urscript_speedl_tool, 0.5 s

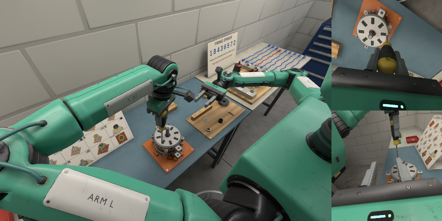R 166 462 513, -67 6 -74, -74 0 67, 42. L -11 439 385, -1 100 -1, -52 -1 -86, 31. Base. Camera 700, 1 71 70, 100 -1 0

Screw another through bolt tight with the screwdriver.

speedl(in_tool([0.000, 0.000, 0.000, 0.00, 0.00, 0.00]), a=5) # right
rq_move(157) # right
speedl(in_tool([-0.036, -0.015, 0.000, 0.00, 0.01, -2.12]), a=5) # left
rq_move(254) # left
set_base([0.000, 0.000, 0.000])
